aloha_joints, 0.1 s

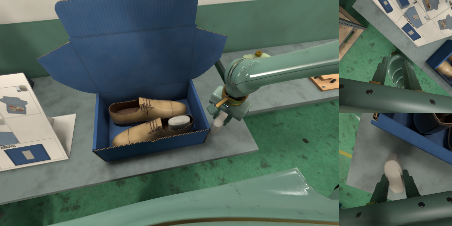R joints 99 56 -122 124 97 -77 -36, 362 -252 67, 0 0 -100, 79 61 0, 30. L joints 58 132 -36 131 151 -98 -109, 235 456 357, 17 1 -99, 49 -87 8, 30. Torso joints 376. Base. Head -12 57. Camera 121 -14 549, 53 -11 -84, -20 -98 0
[1.019, 2.295, -0.637, 2.291, 2.628, -1.711, -1.903, 0.27, 1.727, 0.974, -2.122, 2.156, 1.693, -1.348, -0.623, 0.27, 0.376, 0.000, 0.000, 0.000, -0.202, 1.000]

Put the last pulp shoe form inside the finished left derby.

[1.020, 2.296, -0.638, 2.292, 2.628, -1.711, -1.904, 0.27, 1.750, 0.982, -2.119, 2.172, 1.718, -1.367, -0.616, 0.24, 0.376, 0.000, 0.000, 0.000, -0.205, 0.998]
